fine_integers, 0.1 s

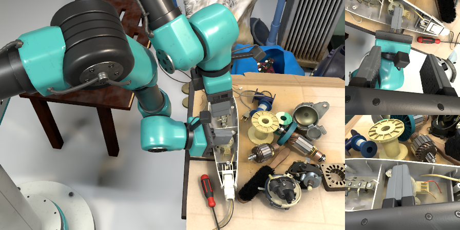R 731 33 59, 96 13 -24, 14 -99 2, 0. L 688 16 228, 16 -1 -99, 14 -99 3, 60. Camera 579 -504 807, 1 64 -77, 100 -2 0
73053,3259,5894,-24138,-1801,-18909,0,68821,1624,22762,31009,2155,2443,6023

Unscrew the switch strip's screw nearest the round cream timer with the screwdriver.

72886,3112,5030,-24301,-1845,-18730,0,68850,1629,22737,31018,2192,2428,6023
